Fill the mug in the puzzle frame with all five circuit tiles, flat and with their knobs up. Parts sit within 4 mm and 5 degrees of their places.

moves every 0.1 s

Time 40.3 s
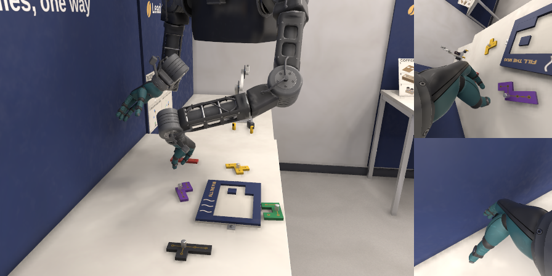C520 R431579527459567438432523569096t515488623i521606624m504606625r487607622e456568624 L474622520468591526437500422014t515473625i515433625m506457574r490460566e555551498

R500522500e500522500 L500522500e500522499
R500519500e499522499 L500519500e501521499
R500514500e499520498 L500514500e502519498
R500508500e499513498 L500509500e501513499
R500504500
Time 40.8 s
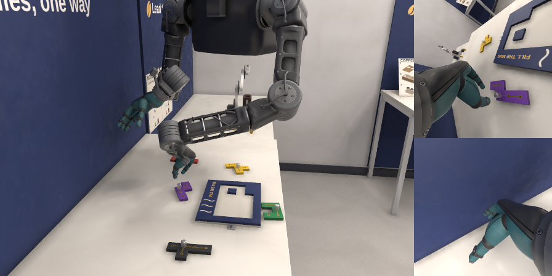C520 R432588528459567438432523570096t515488623i521606624m504606625r487607622e456578624 L474630520468591526437500422014t515473625i515433625m506457574r490460566e555561497

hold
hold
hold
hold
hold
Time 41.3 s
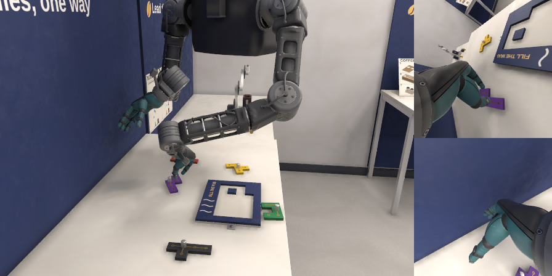C520 R432588528459567438432523569096t515488623i521606624m504606625r487607622e456578624 L474631520468591526437500422014t515473625i515433625m506457574r490460566e555561497

hold
hold
L496501505
L491501511499500500500
L482503522499501501500
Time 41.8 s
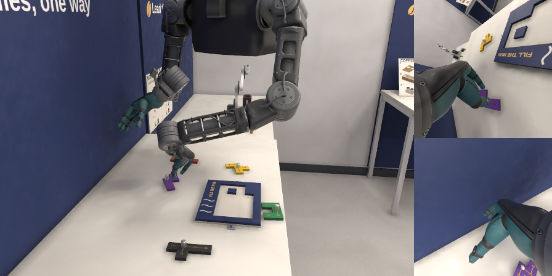C520 R432588527459567438432523569096t515488623i521606624m504606625r487607622e456578624 L472631522468591525437500422014t515473625i515433625m506457574r490460566e554561498

R500500500 L475504530498501501500
L474505532498500501500
L478503527
L488502516
L494501507500500501500
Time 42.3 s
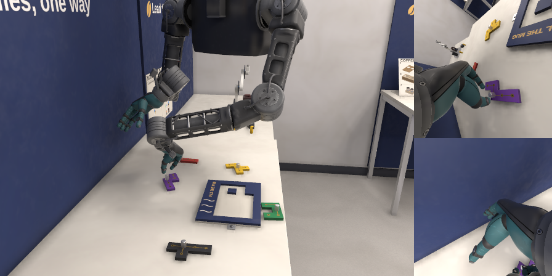C520 R432588528459567438432523570096t515488623i521606624m504606625r487607622e456578624 L462633535467591524437497422014t515473625i515433625m506457574r490460566e544563505

hold
hold
hold
L499505501
L498511503
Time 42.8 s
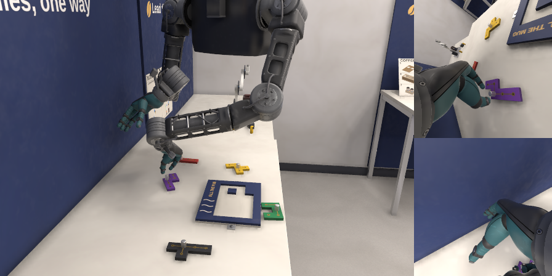C520 R432588527459567438432523569096t515488623i521606624m504606625r487607622e456578624 L461634536466591524437497422014t515473625i515433625m506457574r490460566e544564505

L498514503500500501500
L499514502
L500511500
L500508499
L500504499
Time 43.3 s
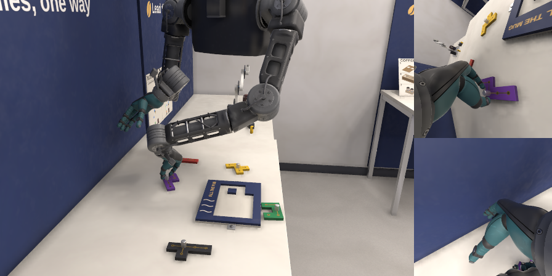C520 R432588528459567438432523569096t515488623i521606624m504606625r487607622e456578624 L461640536466591524437496422014t515473625i515433625m506457574r490460566e542564508

L500502500
hold
Lt500494500i500504500
hold
Lt500494500i501505500
Lt500495500i501505500
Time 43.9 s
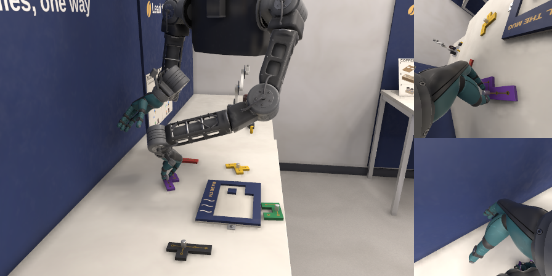C520 R432588527459567438432523569096t515488623i521606624m504606625r487607622e456578624 L461640536466591524437496422006t515468625i515437625m506457574r490460566e542565508

Lt500495500i501505500
Lt500495500i500505500
Lt500497499i500502499
Lt501493497i501506497m500500498r500500498
L500498500i501507497m500500497r500500497
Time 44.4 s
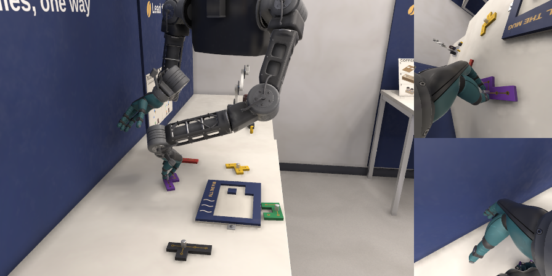C520 R432588528459567438432523569096t515488623i521606624m504606625r487607622e456578624 L461640536466591524437496422002t515465624i516440625m506457573r490460565e542565508

L500492500t500492498i501508498m500500497
L500485499m500500497r500500497
L500480499m500500497r500500497
L500483500m500500497
L500491500m500500497r500500497
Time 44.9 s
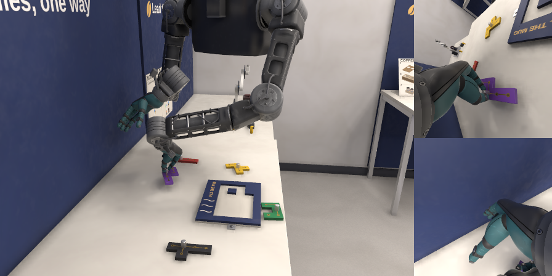C520 R432588527460567438432523569096t515488623i521606624m504606625r487607622e456578624 L461633536465591523437496422001t515464625i516440625m507456568r490460561e544564506

L500498500
L500500500t501492498m500500497r500499498
hold
L501500500500499500500
L503500499500497500500m500499499r500499499
L507500498500493499500
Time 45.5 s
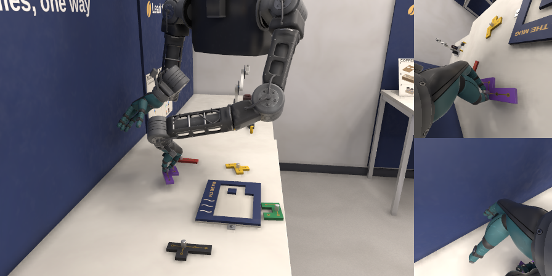C520 R432588528459567438432523569096t515488623i521606624m504606625r487607622e456578624 L462632536465591523439496421002t515464625i516440625m507456565r490458558e545564505

L511500497500488499500
L514500496500484500500
L516500496500481500500
L517500496501480499500
L516501495501480499500
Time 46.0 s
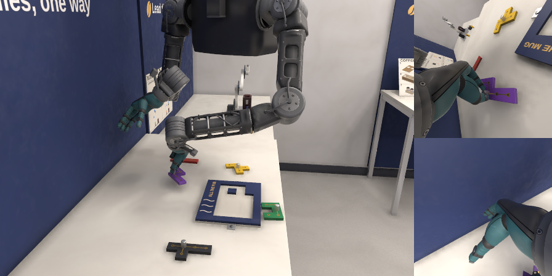C520 R432588527460567438432523569096t515488623i521606624m504606625r487607622e456578624 L469632534461591512466498406002t515464625i516440625m507455564r490458557e560566505

L516501495500481500500
L516500495500481500500
L516500495500481499500
L516500496501480499500
L516500496500480500500
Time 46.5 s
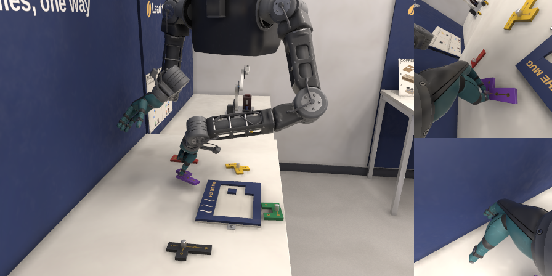C520 R432588527460567438432523569096t515488623i521606624m504606625r487607622e456578624 L477633530460592498500498400002t515464625i516440625m507455564r490458557e577567506

L516501496500481500500
L516501495500481500500
L515500495501481500500
L516500495501480499500
L516500495500480499500
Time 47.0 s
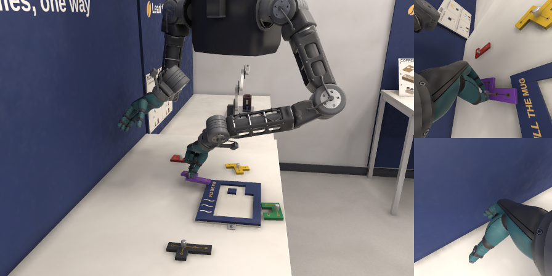C520 R432588527460567438432523569096t515488623i521606624m504606625r487607622e456578624 L485633527464592486534499406002t515464625i516440625m507455564r490458557e592565510

L516500496500481500500
L516501495500481500500
L516501495501481500500
L515500495500480500500
L515500495500480500500t502493498
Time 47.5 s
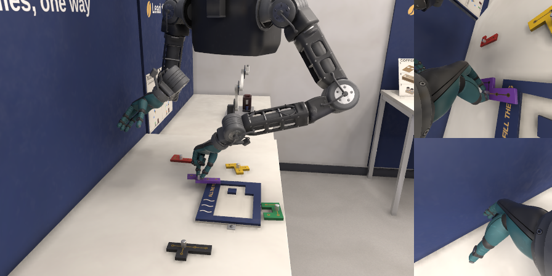C520 R432588527460567438432523569096t515488623i521606624m504606625r487607622e456578624 L493633524471592475564499423002t515464625i516440625m507455564r490458557e605562517

L515501496500480500500
L515501496501481500500
L515500496501481500500
L515500495500480499500
L515500495500480499500
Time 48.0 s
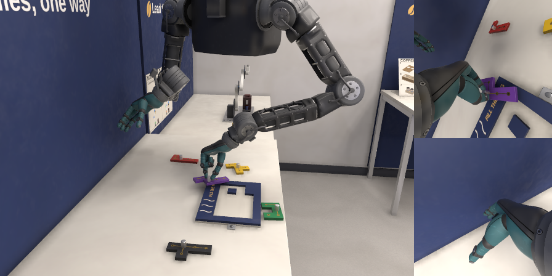C520 R432588527460567438432523569096t515488623i521606624m504606625r487607622e456578624 L501633521482593468586499449002t516464625i516440625m507455564r490458557e614561531

L515500495500481500500
L515500494500481500500
L515501494500480500500
L515501495500480500500
L515500495500480500500
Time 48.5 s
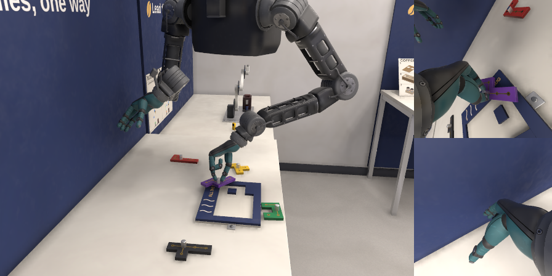C520 R432588528460567438432523569096t515488623i521606624m504606625r487607622e456578624 L509634518493593465598500481002t516464625i516440625m507455564r490458557e617560552

L515500494500481500500
L515500495500481500500
L515501495500480500500
L515500495500480500500
L514500494500480500500e484494537
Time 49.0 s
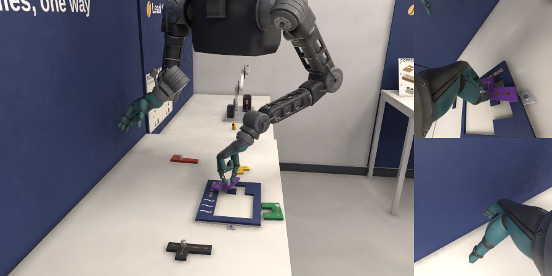C520 R432588528459567438432523569096t515488623i521606624m504606625r487607622e456578624 L517634515505594465599501516002t516464625i516440625m507455564r490458557e612558575

L515500494500481500500e486494529
L515500494500481500500e486495526
L513501495500483500500e486496523
L510502496500487500500e487497517
L506506497500491500500e492499508
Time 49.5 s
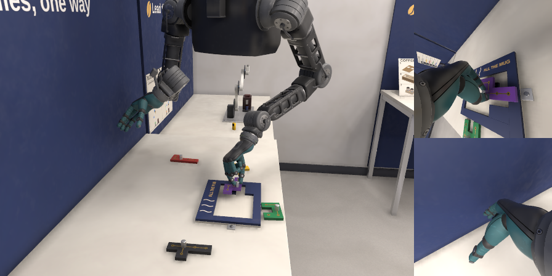C520 R432588528459567438432523569096t515488623i521606624m504606625r487607622e456578624 L524634512514594469590501543002t516464625i516440625m507455564r490458557e606555587

L503511499e499503497
L501514500e503505491
L501513500500500500500e503505490
L500511500e502503493
Le500503495
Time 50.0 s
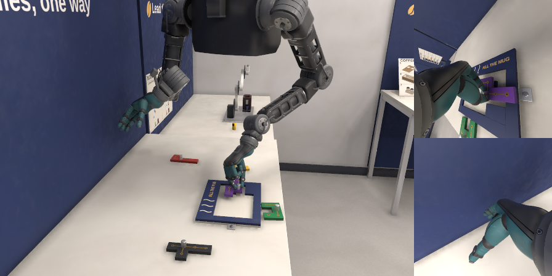C520 R432588527460567438432523569096t515488623i521606624m504606625r487607622e456578624 L524637512514594468589502545003t515467625i516443625m507455564r490458557e607556585

hold
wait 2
L500512502500501498500e499504495
L499513501500501497500e498506494
L498514501499501496500e497507492
L497516501499501496500e496507492
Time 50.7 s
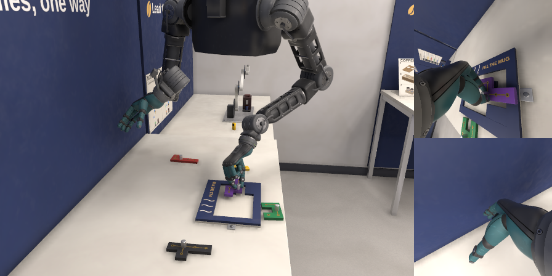C520 R432588527460567438432523569096t515488623i521606624m504606625r487607622e456578624 L523638511517593467589500545004t515469625i516445624m507455564r490458557e606558584

L496517502499502496500e496508491
L496518502500502496500e497508491
L497519503500502496500e497508490
L498520503500502496500t503487497i500501500e498507490
L500521503e500506489
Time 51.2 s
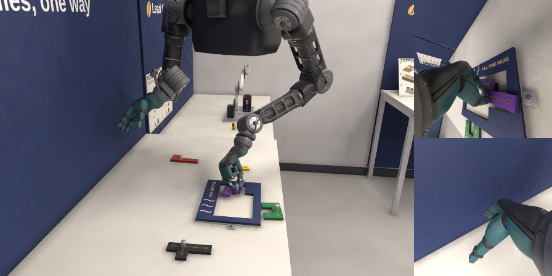C520 R432588527460567438432523569096t515488623i521606624m504606625r487607622e456577624 L521638511521590462590497543005t512472626i517448622m507455564r490458557e605560581

L502522504e502505488
L503522504e504505488
L504523504e504505487
L499500502500500500500e499499503
L499500502e499500502
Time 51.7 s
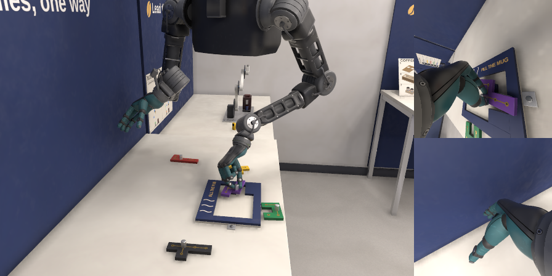C520 R432588527459567438432523569096t515488623i521606624m504606625r487607622e456578624 L521638511523590463590495543004t511471625i517449622m507455564r490458557e606560579

hold
Lt501495499i501502500
L500502500t501494498i500501500
R499501501 L500505501
L500511501e500502494
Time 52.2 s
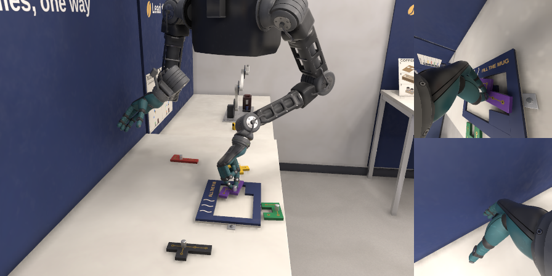C520 R432588527459567438432523569096t515488623i521606624m504606625r487607622e456578624 L520638511521590462590497543000t515463624i517447624m507455564r490458557e606561579

L501515502500498499500e498503495
L503517503499493499500e492503502
L506518505499491498500e490503507
L506518506500494498500e493503505
hold
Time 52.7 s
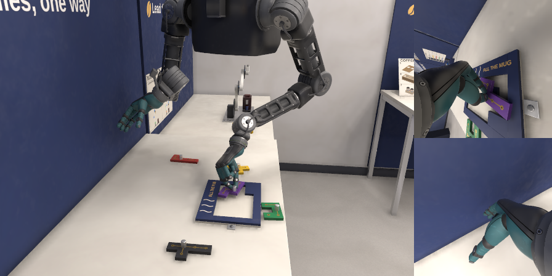C520 R431588527459567438432523569096t515488623i521606624m504606625r487607622e456578624 L519638511525588460586499551000t512464624i517450622m507455564r490458557e604561580

hold
hold
L507520506502496499500e496502500
L507522507502493499500e492503502
L508524508502491498500e490504503
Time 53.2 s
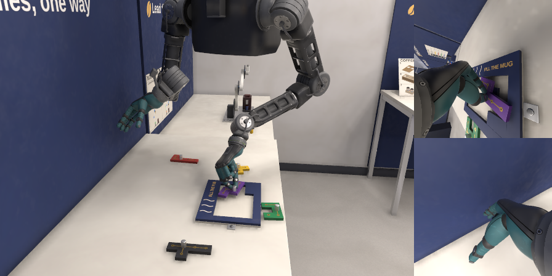C520 R431588527459567438432523569096t515488623i521606624m504606625r487607622e456577624 L519638511526588461583500556000t512465624i517450622m507455564r490458557e602562581

L508526509502491498500e490505502
L500500503500502500500e502499499
L501500503500501500500e501500499
L500502501500500500500t503494499i500499501e499501499
hold
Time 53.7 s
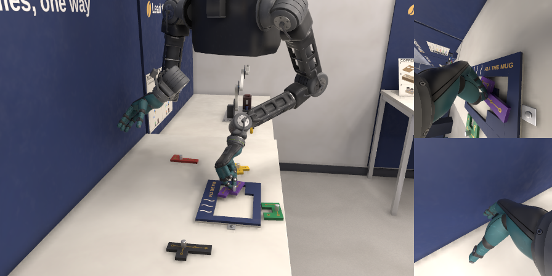C520 R431588528459567438432523569096t515488623i521606624m504606625r487607622e456578624 L518638511528588461581501559000t514460623i517449623m507455564r490458557e601562582

hold
L500508501e500502495
L500513501500499500500e500504492
L501515503500495500500t502495499e497505493
L502515505500490499500e493506495
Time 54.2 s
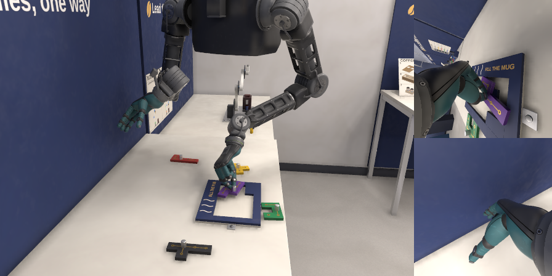C520 R432588527460567438432523569096t515488623i521606624m504606625r487607622e456577624 L518638511529587461578502563000t512461624i517450622m507455564r490458557e601563580

L503516506500487499500e491508495
L504517507501486499500e491508494
R499500502 L504517507502491499500e494506495
L505517507502496499500e497503497
hold
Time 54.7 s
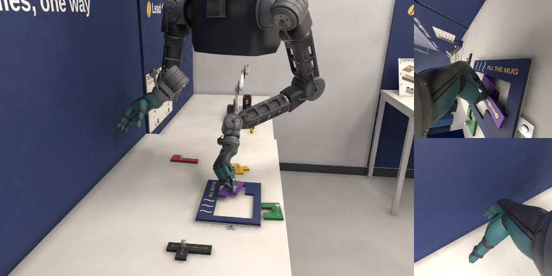C520 R431588527459567438432523569096t515488623i521606624m504606625r487607622e456578624 L518638511535586464568503574000t512460624i517450622m507455564r490458557e597565579

hold
L505519508502497499500e498502496
L505521509501494499500e495504495
L506524509501493499500e494506494
L506526510501493499500e494506494
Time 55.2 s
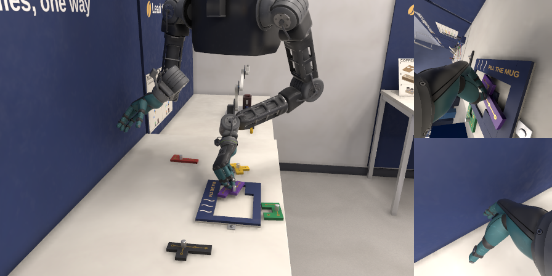C520 R431588527459567438432523569096t515488623i521606624m504606625r487607622e456577624 L518638511537586464562505578000t511460623i517451621m507455564r490458557e596566578

L500501503500500500500e500500500
hold
hold
Li500501500
L500502501
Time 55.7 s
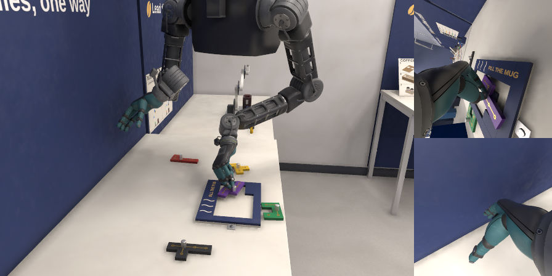C520 R431588528459567438432523569096t515488623i521606624m504606625r487607622e456578624 L517638511537586464563506578000t513460624i517449623m507455564r490458557e596566578

L500501501
L500495501t503499499i500497501m500500502r500500501e505500493
L500486500t503507500i499490502m500502504r500501505e511501487
L500478499500501500500t502513501i498486502m500501508r500503507e515500483
L501477500501503500500t500513501i498488501m500500504r500502507e515498487
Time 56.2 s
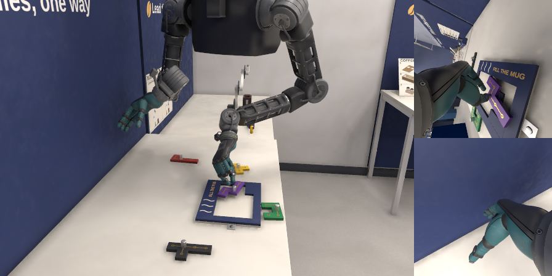C520 R431588528459567438432523569096t515488623i521606624m504606625r487607622e456578624 L517632511537586464564505577006t515468624i516438625m507457570r490460563e599566574

L501484501501507501500m500500502
L502493500502511501500m499500502
R500501500 L503499499502515501500m499501503
L503500498503518501500m500500502
L503500499503520501500m500500502
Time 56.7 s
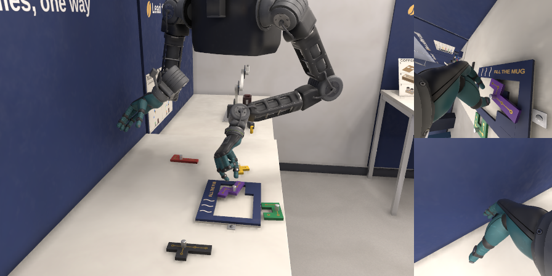C520 R431588528459567438432523569096t515488623i521606624m504606625r487607622e456577624 L518629511526588460580504560013t515473624i515433625m506457573r490460566e610563566

L503500498503520501500
L503500498503520500500
L503500497503520500500
L503500498503520500500
L503500498504519500500
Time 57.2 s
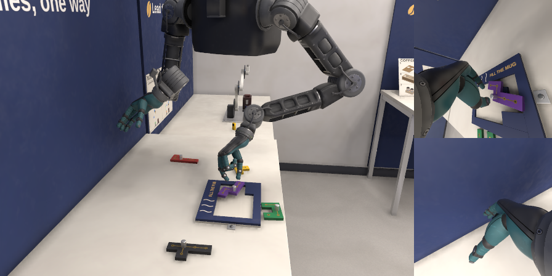C520 R431588528459567438432523569096t515488623i521606624m504606625r487607622e456577624 L519629510511590457596501528014t515473624i515433625m506457574r490460566e621556549

L503500498504519500500
L503501497503520500500e513480451
L503501498503520500500
L502501497503519499500
L502503498503516499500
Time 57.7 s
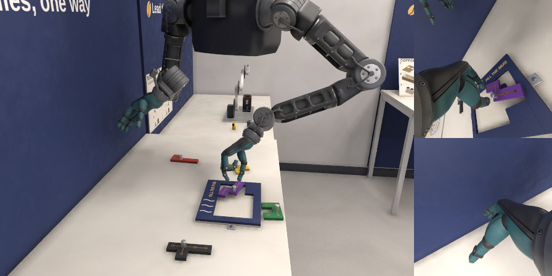C520 R431588528459567438432523569096t515488623i521606624m504606625r487607622e456577624 L520629509498592460600499495014t515473624i515433625m506457574r490460566e627547526

L502505498502513499500
L502505499502508500500
L500503499501504500500
L500502500
hold
L500501500
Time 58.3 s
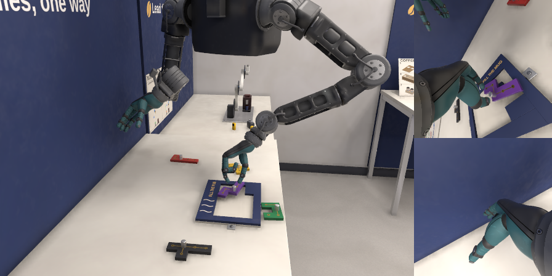C520 R431588528459567438432523569096t515488623i521606624m504606625r487607622e456577624 L520631509495592462599499485014t515473624i515433625m506457574r490460566e626543518

hold
hold
L501503500
L502506500500500501500
L502510501
L501513501
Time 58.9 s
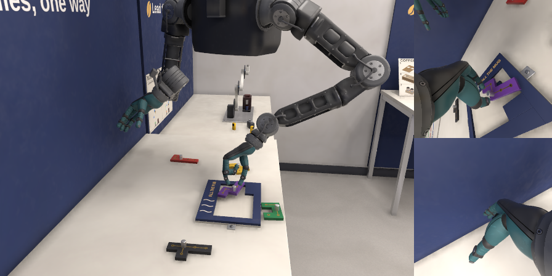C520 R431588528459567438432523569096t515488623i521606624m504606625r487607622e456577624 L521633509494592462599500485014t515473624i515433625m506457574r490460566e626544519

L500512500
L499509499
L500505500
hold
hold
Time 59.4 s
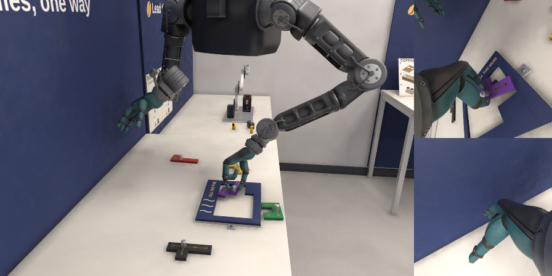C520 R431588528459567438432523569096t515488623i521606624m504606625r487607622e456577624 L521637509494592462599500485014t515473624i515433625m506457574r490460566e625546520

Lt500496500i500504500
Lt500495500
Li500504500
Lt500496500i500504500
Lt500496500i500504500
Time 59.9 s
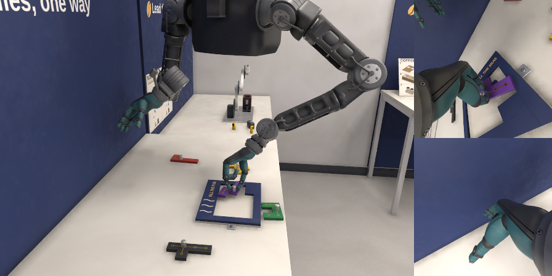C520 R431588528459567438432523569096t515488623i521606624m504606625r487607622e456577624 L521637509494592462599500485006t515468624i515437625m506457574r490460566e625546520

Li500504500
Lt500496500i500504500
Lt500499500i500501500
Lt501495498i501505498m500500498r500499499
Lt501493498i501507498m500500497r500500497
L500500499t501492498i501508498m500500497
L500495500i501507498m500500497r500500497
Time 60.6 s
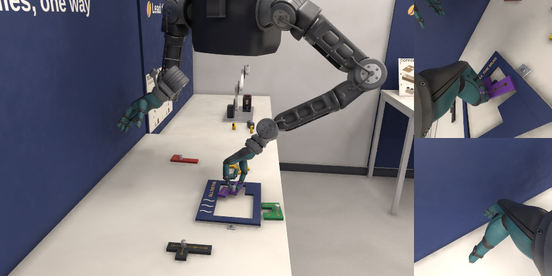C520 R431588528459567438432523569096t515488623i521606624m504606625r487607622e456577624 L521637509494592462599500485002t515466624i516441625m506457572r490460564e625546520

L500489500m500500497r500500497
L500483500m500500497
L500480499m500500497r500500497
L500485500
Lm500500497r500499498
